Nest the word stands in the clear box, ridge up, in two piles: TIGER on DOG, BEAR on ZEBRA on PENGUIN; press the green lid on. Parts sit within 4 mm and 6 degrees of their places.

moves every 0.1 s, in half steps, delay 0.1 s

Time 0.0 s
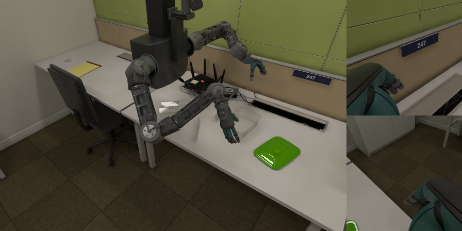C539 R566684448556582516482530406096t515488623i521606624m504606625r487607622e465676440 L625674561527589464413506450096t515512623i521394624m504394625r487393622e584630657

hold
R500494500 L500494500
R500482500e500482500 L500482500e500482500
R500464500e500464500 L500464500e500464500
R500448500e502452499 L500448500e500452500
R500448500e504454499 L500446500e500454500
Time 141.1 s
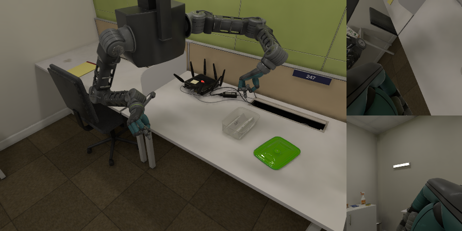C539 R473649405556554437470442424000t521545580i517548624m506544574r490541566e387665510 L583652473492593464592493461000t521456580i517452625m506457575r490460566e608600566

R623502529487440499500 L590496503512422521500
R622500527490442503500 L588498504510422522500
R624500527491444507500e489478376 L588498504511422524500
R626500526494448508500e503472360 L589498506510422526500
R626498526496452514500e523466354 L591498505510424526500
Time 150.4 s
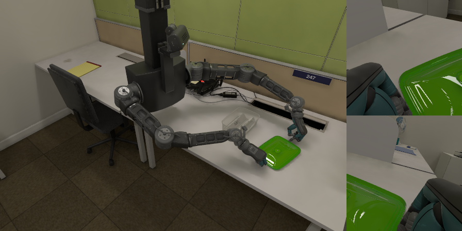C539 R605734441542591505561476425000t521544580i517550625m506544574r490541566e478693450 L657733477462592489454491588000t521456580i517453624m506457575r490460566e608672571

R507452510e506454486 L491456490499502502500
R506468513i500499500e506468492 L491470490
Ri500503501 Li500498501
Ri500503501 L490496493
R508498512i500501500
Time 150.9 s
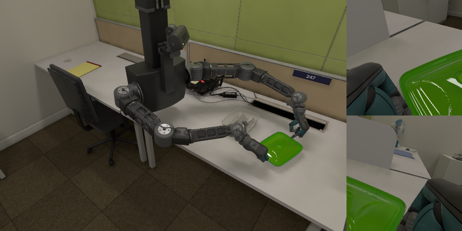C539 R605728441542591505561476424000t521544580i517550625m506544574r490541566e478687447 L657727477462592489454491588000t521456580i517449625m506457575r490460566e608670572

Li500501500
hold
Ri499503501
Ri499504501 Li500499500
Ri500502501 Li500499500
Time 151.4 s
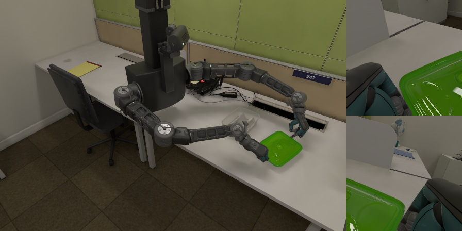C539 R605728441542591505561476424000t521544580i516552626m506544574r490541566e478687447 L657727477461592489454491588000t521456580i517452625m506457575r490460566e608670572

B500500498
Ri501497499 Li499496501 B500500487
Li499496502 B500500469
Ri501497499 Li499495502 B501499450
Ri500499500 Li500501500 B501499438
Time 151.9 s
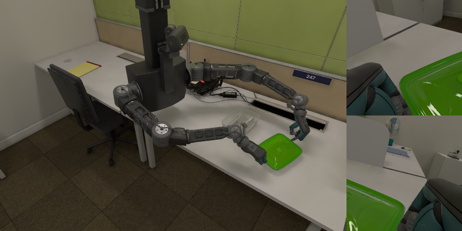C539 R597729432542591502555476420000t521544580i517550625m506544574r490541566e471687447 L651727464461592492460491591000t521456580i517450625m506457575r490460566e610670562

Li500499500 B500499435
Ri500497499 Li500501500 B500499441
Ri501494498 Li500499500 B500500455
Li500498501 B500500475
Ri501496499 Li500499500
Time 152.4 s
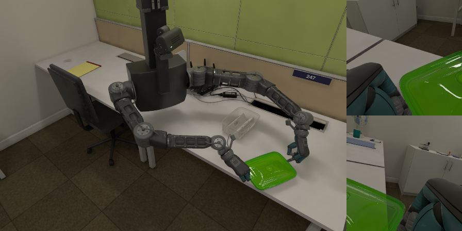C539 R574728410542591494540476412000t521544580i518545624m506544574r490541566e453687448 L633727431460592499477491597000t521456580i517452624m506457575r490460566e610670536

Ri500499500
hold
Li500497501
Ri500502501 Li499496501
Li500501500
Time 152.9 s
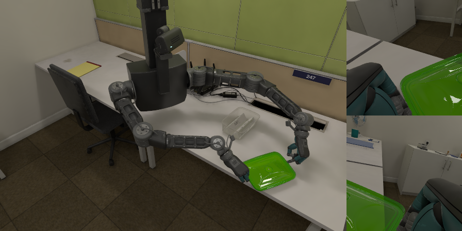C539 R574728410542591494541476412000t521544580i518544623m506544574r490541566e453687448 L633727432460592499477491597000t521456580i517451624m506457575r490460566e610670537

Ri500503501 Li500497501
Ri500502501 Li501504499
Ri500502501 Li500501499
hold
Ri500502500 Li500502499
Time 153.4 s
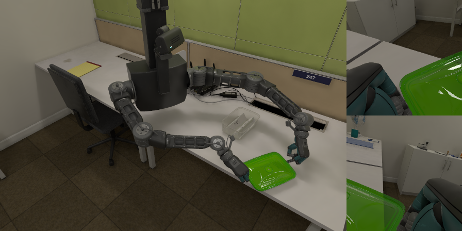C539 R574728410542591494540476412000t521544580i517547624m506544574r490541566e453687448 L633727432460592499477491597000t521456580i518455623m506457575r490460566e610670537

Li500500501
R509498516 L489498499i501504499
R505498538499500498500i499503501 L488498516499504502500i501504498
R500500566501504498500i499504501 L484500538499506502500
R498504594501506498500 L484506561501508502500i500499500
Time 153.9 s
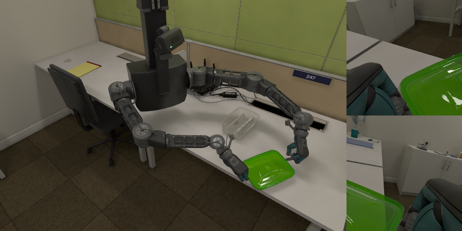C539 R573728415542591494539476411000t521544580i517547624m506544574r490541566e452688448 L633727436460592500479491597000t521456580i519462620m506457575r490460566e611670541

R497510607502508499500e497514505 L481510572501510502500
R496514611500508500500i499504501e505516509 L482514576501510502500i499496502
R496516609500508500500e512518513 L480518574499510502500
R496520611501506498500i499505501e516526518 L480524574499510502500i499496502
R497524605501506498500e521524521 L480526568501510502500
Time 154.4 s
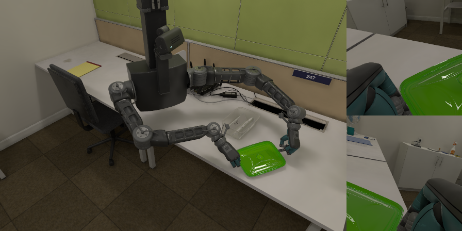C539 R570733439541591490531476408000t521544580i517548625m506544574r490541566e452693449 L631731455460592502486491599000t521456580i519462620m506457575r490460566e612670559

R500526581i499505501 L481528549501508502500i499496502
R504522551500502500500 L485526527501506502500
R507512525i499503501 L485516506
L487506498
hold
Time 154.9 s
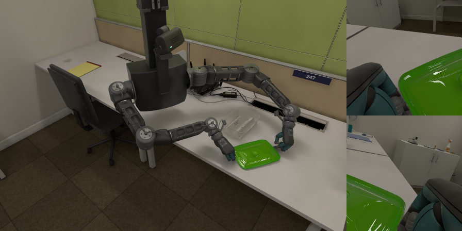C539 R569737450540591489528476407000t521544580i517552626m506544574r490541566e454696452 L630736463460592504490491599000t521456580i519461620m506457575r490460566e612671565

Ri500499500
hold
R509498508515498500500 L488500489509502504500
R509498508538498504500 L491502482523502506500
R509500504557498509500i501495499e501486496 L490500480532500510500
R509502502563496511500i501493498e507460488 L489500482536500510500i499496502
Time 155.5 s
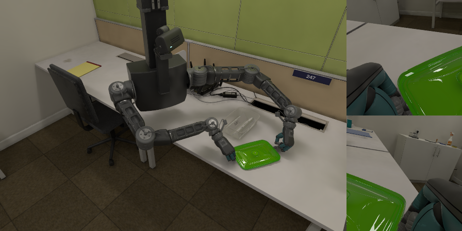C539 R569737450538592502528491404000t521544580i516555626m506544574r490541566e454696452 L631736462459590513491482598000t521456580i519461620m506457575r490460566e612671557

R509506504563496511500i501492498e513444486 L488502487538500510500
R508508506563496509500e515458494 L487506491540502507500
R509506504563498509500i500498499e518472503 L485504492538500508500
R509506504563498509500e528480511 L487502489538500510500
R511488503i500501500e523474506 L488486489521500507500
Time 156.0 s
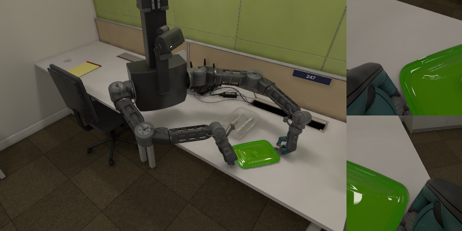C539 R569738450529582549527543414000t521544580i518543623m506544574r490541566e456686450 L631737462453579540492451587000t521456580i519460621m506457575r490460566e610671539

R512460505503498497500e507464496 L488462489492502500500
R512442505471500492500i500501501 L488450493467502493500
R512442507455500488500 L490448493452500491500
R513448501446498486500i500501501e495464491 L490452486445500491500
R513452496444498487500i500502501 L489454482443500491500
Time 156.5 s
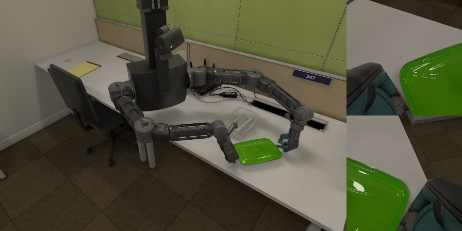C539 R569730448530585544527537411000t521544580i518545623m506543574r490541566e456678448 L631729460455584530491462592000t521456580i519460621m506457575r490460566e612669547

R513458494444498487500i499504501e502480499 L488460481443500491500
R513462496444498487500e505494503 L491466482443500489500
R512468497446498486500i500503501e507506504 L491472482443502489500
R513472496444498487500i499504501e506522507 L491476482443502491500
R513476494444498485500e507538509 L490478480443500491500
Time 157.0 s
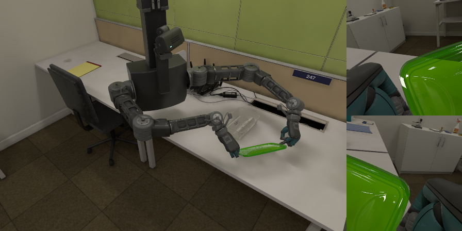C539 R570721443539592498529485406000t521544580i517547624m506543574r490541566e455675447 L632719454465592483491515598000t521456580i519459621m506457575r490460566e612669568

R513478494444498485500e510544512 L490480480443500489500
R513484494446498486500i499505501e508548514 L490486480445502491500
R513488494449498488500e509550516 L491492482448502492500
R511494495449498488500e507552517 L491496482450502492500
R511498495451498487500i499506502e506554519 L489502482450500492500
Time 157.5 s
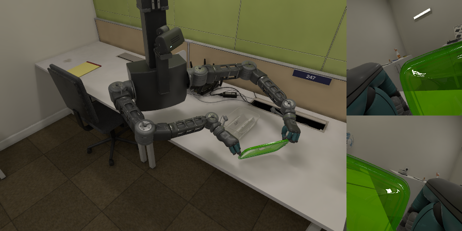C539 R571716437547578458526442423000t521544580i517547624m506543574r490541566e455687449 L633715449472578443494558582000t521456580i519459621m506457575r490460566e611671574

R510504497451498489500e504554522 L489506482450502492500
R511508495449498488500e505556526 L491510482447502490500
R512510497447498488500i500501500e506556527 L492510479445502489500
R512512497451496489500e506552527 L493510481452500491500
R510508499460496493500i500501500e505540524 L491508484460500493500
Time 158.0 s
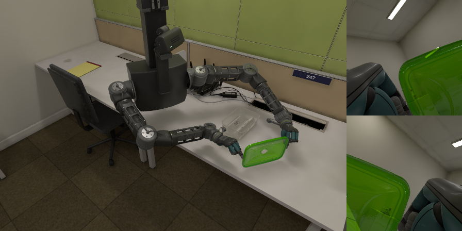C539 R572717433552549430519413454000t521544580i516552626m506543574r490541566e455700454 L634716445478549416501587550000t521456580i519460621m506457575r490460566e611676567

R509506502476496495500i501500500e504524515 L490504488476500496500
Ri500499500
L490498493496502501500
Ri500498500
hold
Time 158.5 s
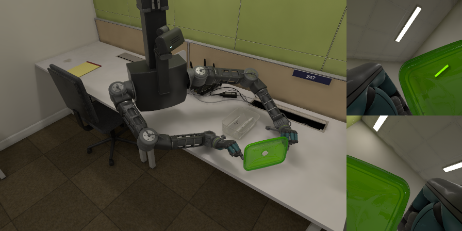C539 R572717432554537424517407467000t521544580i517551626m506543574r490541566e455703456 L634716444480538410503592538000t521456580i519460621m506457575r490460566e612679564

Ri501497499 Li499497501
hold
hold
Ri500501500
R506500515 L488500501
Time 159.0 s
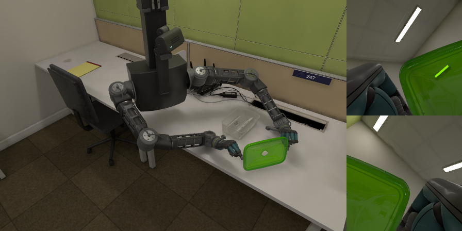C539 R572717432554537424517407467000t521544580i518545624m506543574r490541566e455703456 L634716444480538410503593538000t521456580i518459621m506457575r490460566e612679564

R502508529e498526515 L486504510i500499501
R499516540e492542523 L485508521
R495518541e491548527 L485512527
R496516538506498500500i500503501e491546527 L484516530505502503500i500500499
R498518536516500504500e490548530 L484518530516502504500i500500499
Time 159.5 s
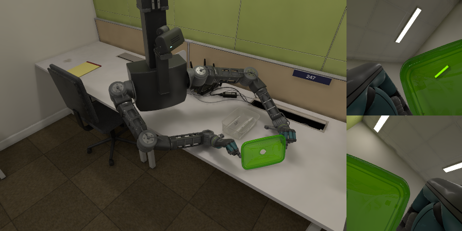C539 R571720439554537424517407467000t521544580i518545624m506543574r490541566e453711460 L633718449479538410503593538000t521456580i518458622m506457575r490460566e611677568

R498518538524500505500e491542527 L484520532523502506500i500499500
R499520540528498504500i499504501 L486524531527502507500i500499501
R498526538528498504500 L487530529527502507500
R499530532528498504500 L486532523527502507500i500501500
R499534525528500504500i499505502e502512514 L487538518527502507500
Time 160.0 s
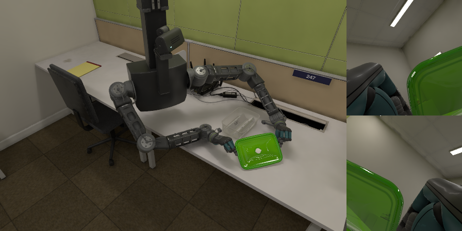C539 R569727448552554434521417449000t521544580i518546624m506543574r490541566e451719466 L632725457478554419499583556000t521456580i519460621m506457575r490460566e610673576

R502538520528500504500e503504510 L487540514527502507500
R502538516528498504500i499505502e503506510 L490542509529500506500
R503536512528498504500e499510511 L491540505529500506500
R500526506522498504500i500503501 L494530502523500506500i500498501
R495512504513498502500i500502501 L501516504512502505500
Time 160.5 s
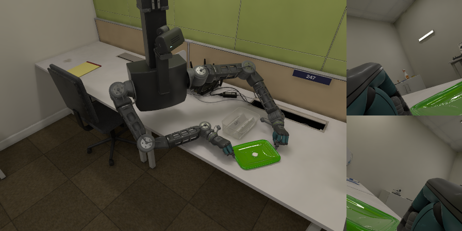C539 R568737452550570448524432431000t521544580i516553626m506543574r490541566e450721467 L631735461475571434496567574000t521456580i519461621m506457575r490460566e610672578

R491502498516500504500i500501500 L504506505514502504500
R492498494529500506500i500499500e495488483 L505500503527502507500
R495494491542500509500i500497499e499470469 L506496500540500509500i499496502
R496496487546500510500i500497499e501458460 L509498495547500512500i498494503
R496500487548500509500i500498499e501454460 L509500493549500511500i498494503
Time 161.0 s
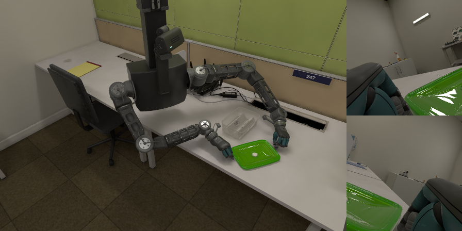C539 R567738452546582467527451417000t521544580i517550625m506543574r490541566e449717463 L631736462470582451493549587000t521456580i518457622m506457575r490460566e610671577

R495504491546500510500i500498500e502456464 L507504494546500510500
R495506495531500508500e500470477 L503504497533498505500
hold
hold
Ri500499500 Li500498501
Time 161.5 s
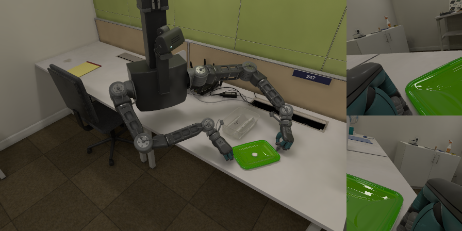C539 R566737451542590489529475408000t521544580i517548625m506543574r490541566e450711458 L633737462466590474491524597000t521456580i517454624m506457575r490460566e611671573

Li500498501
R499506496501496502500e498494492 L495502510500496500500
R502500485501490502500e493474477 L486498523500490500500i499498501
R507496479501486502500e494464473 L481496526500486500500
R511496487e501466481 L482496516
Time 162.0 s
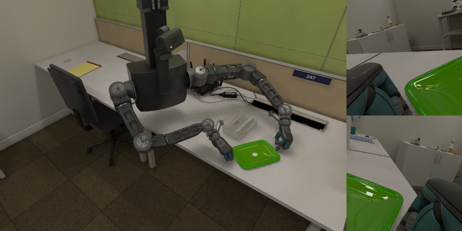C539 R567737449542590491533476409000t521544580i517547624m506543574r490541566e449706454 L631737465467590473487524596000t521456580i517452625m506457575r490460566e610670578

R516498499e510476493 L485498500i500501500
R518498505i500501500e516480498 L488500495
R514500504e512484499 L489500497
L487502498
Ri499503501
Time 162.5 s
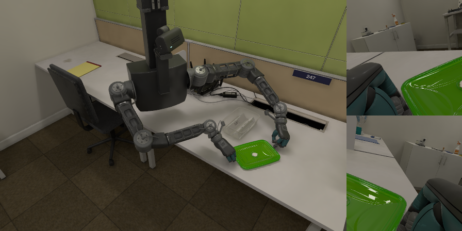C539 R569737448541591492535476410000t521544580i517547624m506543574r490541566e451702453 L630736466469591472484524596000t521456580i517454624m506457575r490460566e609669580

Ri499504501 Li500498501
hold
Ri500503501 Li499497501
Ri500498500
R508496506i501497499 L486500496i499496501
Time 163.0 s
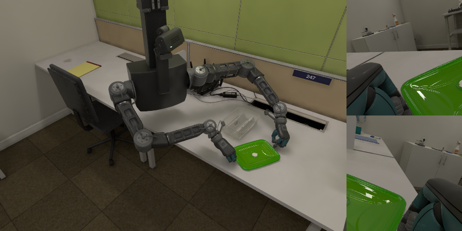C539 R569737448541591492535476410000t521544580i517551625m506543574r490541566e451702453 L629736466469591472484524596000t521456580i517453624m506457575r490460566e609669580

R508480506i501496499 L488484495
R509460508i500499499e507472490 L488462495
R509436508e509448481 L488440495i499496501
R508422506i500499500e510434478 L488426493
R508416506i499503501e511426480 L488420493
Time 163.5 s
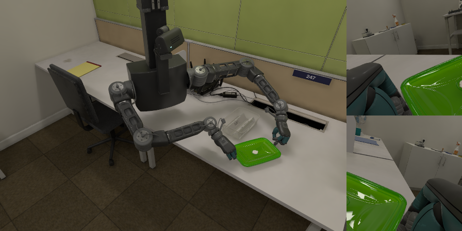C539 R569729448541591492535476410000t521544580i517547624m506543574r490541566e452693449 L630728466469591472484524596000t521456580i517454624m506457575r490460566e608667583

R509420508e508436485 L486422496i499495502
R509430508i500499499e507444490 L486434496
R507444509501498498500i500501500e504448491 L486448496501502504500i499495502
R507466509e507462496 L486470494
Ri501496499 L486488494
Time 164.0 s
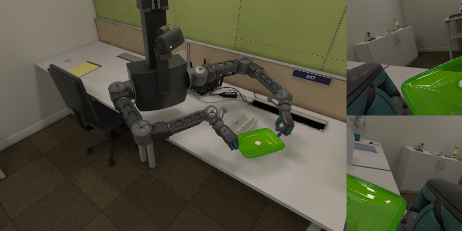C539 R569712448542591492535476409000t521544580i517547624m506543574r490541566e453680446 L630711466469591472483524596000t521456580i517449625m506457575r490460566e608666585

R509498508i500499500 Li500499500
Ri501494498
Ri501496498
Ri501495498
hold
